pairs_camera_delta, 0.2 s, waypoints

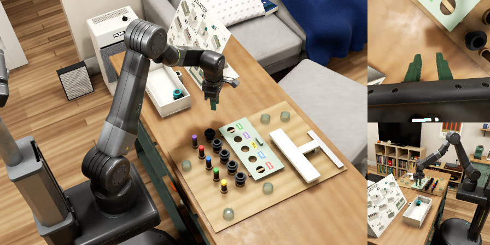R 126 -74 1815, 8 66 75, -32 73 -60, 26. Base. Camera 1432, -8 -66 -75

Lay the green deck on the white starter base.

position x=+32 y=+22 z=-20 rotation rx=+0.7 ry=+5.9 rz=+6.8 | base forward=+0 left=+0 turn_left=+0.0
